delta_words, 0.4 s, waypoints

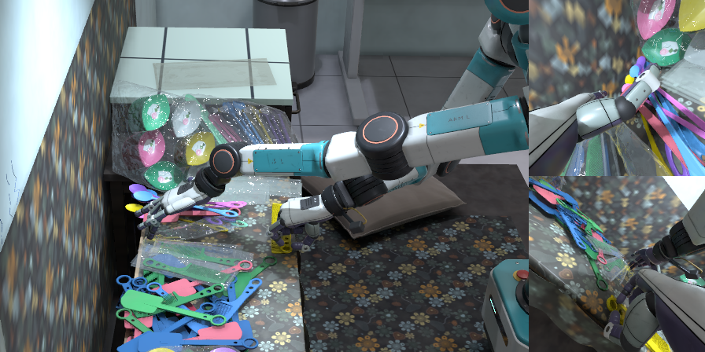R 74 1105 1465, -27 96 7, -96 -26 -3, 0, tips 18 32 104, 18 62 104, 7 32 70, -8 29 64, -17 31 57. L -149 1099 1508, -3 100 -4, 100 3 -9, 66, tips 114 -42 49, 27 -140 92, 4 -106 122, -13 -106 120, -38 -121 81. Camera 1110, 1 54 84, 100 -3 0

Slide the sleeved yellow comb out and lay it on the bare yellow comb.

R down 4 tipaway 0 open 1t500504498i501494496m500500500r499500499l501500500 L right 2 down 3 near 1 tipright 1 close 1i500500500m499501501r500500500l500500500
